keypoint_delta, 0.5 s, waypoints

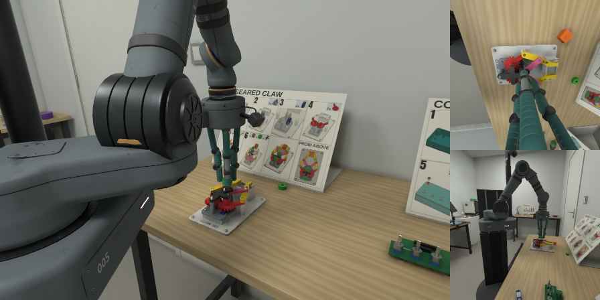R -6 299 630, 1 100 1, -9 0 100, 24. Base. Camera 399, -1 34 94, 100 4 0

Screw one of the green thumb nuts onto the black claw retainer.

R493506496502499512495499485 B500500500
